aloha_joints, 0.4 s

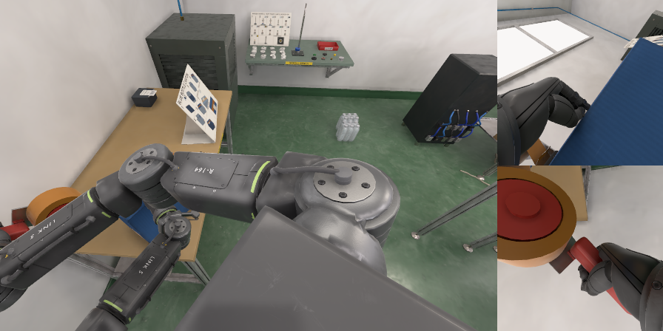R joints 74 -6 -98 67 1 -72 -55, 656 97 391, 92 -27 27, 37 39 -85, 0, tips 1 42 93, 17 32 75, 5 29 66, -7 23 67, -17 28 73. L joints 44 -8 -92 61 -51 -63 93, 558 -175 236, 81 -5 -59, -54 34 -77, 0, tips 13 -42 99, 22 -43 106, 4 -40 104, -10 -38 102, -24 -40 92. Torso joints 865. Base. Head -55 50. Camera 98 -62 791, 37 -53 -77, -82 -57 0
[0.771, -0.141, -1.602, 1.064, -0.893, -1.102, 1.625, 0.00, 0.013, -0.042, 0.099, 0.022, -0.043, 0.106, 0.004, -0.040, 0.104, -0.010, -0.038, 0.102, -0.024, -0.040, 0.092, 1.288, -0.104, -1.704, 1.173, 0.022, -1.261, -0.952, 0.00, 0.001, 0.042, 0.093, 0.017, 0.032, 0.075, 0.005, 0.029, 0.066, -0.007, 0.023, 0.067, -0.017, 0.028, 0.073, 0.865, 0.000, 0.000, 0.000, -0.964, 0.871]

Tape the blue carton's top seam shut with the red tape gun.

[0.770, -0.147, -1.605, 1.046, -0.893, -1.095, 1.630, 0.00, 0.009, -0.036, 0.100, 0.021, -0.040, 0.105, 0.004, -0.042, 0.105, -0.010, -0.038, 0.102, -0.023, -0.039, 0.092, 1.223, -0.151, -1.677, 1.080, -0.035, -1.265, -1.118, 0.00, 0.007, 0.065, 0.079, 0.015, 0.025, 0.068, 0.004, 0.025, 0.063, -0.006, 0.021, 0.063, -0.013, 0.024, 0.067, 0.865, 0.000, 0.000, 0.000, -0.963, 0.871]
